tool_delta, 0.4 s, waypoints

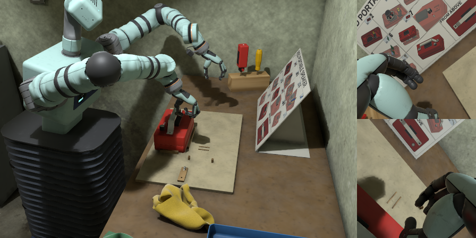R 17 634 1092, -11 99 -3, 97 10 -21, 11, tips 14 23 91, 15 56 92, 5 37 62. L 138 594 1357, 0 100 -1, -100 0 9, 41, tips 13 -12 105, 20 -66 105, 6 -66 105. Base. Camera 769, -1 50 86, 100 1 0

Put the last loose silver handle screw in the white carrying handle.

R362540575516491500501t500500500i500500500m500500500 L500500500500500500501t500500500i500499500 B500500500
